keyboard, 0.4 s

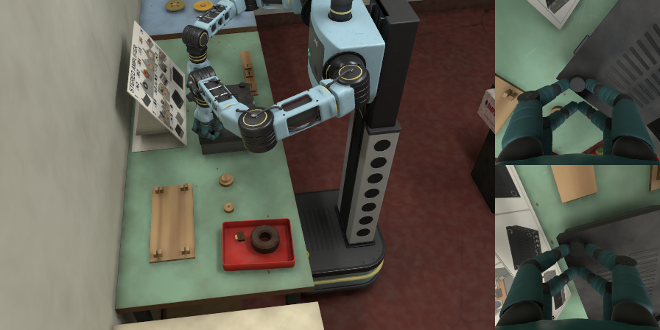R -207 1111 1422, 0 100 0, 99 0 -15, 19, tips 18 -18 131, 19 17 131, -19 7 128, -19 -7 127. L -166 1111 1191, 0 100 0, 69 0 72, 19, tips 19 17 131, 19 -18 131, -19 -6 127, -19 8 128. Base. Camera 2030, -3 73 68, 100 4 0

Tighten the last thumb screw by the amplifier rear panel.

R> a10 f1 w11 e49 x15 middle 0 1 0 L> a15 f1 s2 e49 x15 thumb 0 3 1 index 0 -3 2 middle 0 -3 2 ring 0 5 2
